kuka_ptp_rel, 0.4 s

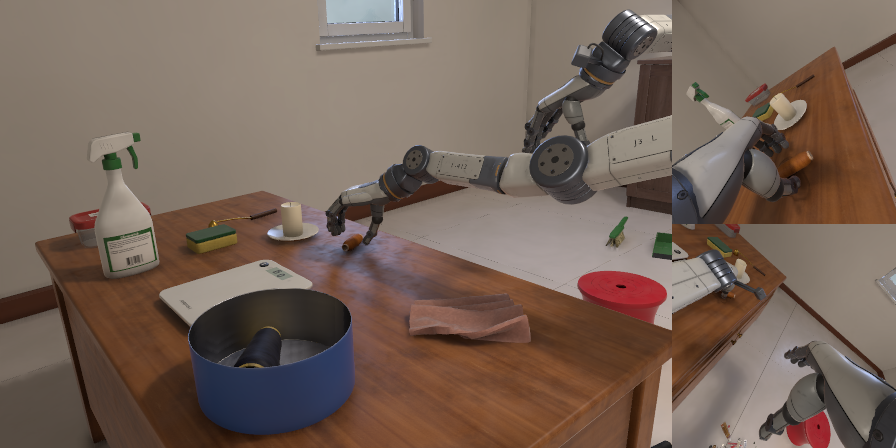R joints 106 8 -89 99 -111 91 -90, 437 71 191, 0 0 -100, 100 0 0, 96, tips 15 -12 123, 21 106 124, 4 106 125, -13 107 122, -28 104 102. L joints 65 18 -29 28 6 -40 36, 713 340 33, 29 12 -95, -86 -41 -31, 45, tips 15 -16 124, 21 -76 125, 4 -76 125, -13 -77 121, -28 -79 109. Torso joints 261. Camera -119 970 395, 78 -55 -31, -59 -80 -6

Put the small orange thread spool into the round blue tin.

L: PTP_REL {A1 -0.01, A2 -0.57, A3 -0.11, A4 -1.99, A5 -0.56, A6 1.75, A7 0.57}
L: GRIP(42.2)
L: SET_thumb({thumb_x 0.1, thumb_y -3.9, thumb_z 0.3})
L: SET_index({index_x 0.1, index_y 0.9, index_z 0.0})
L: SET_middle({middle_x 0.0, middle_y 2.0, middle_z -0.7})
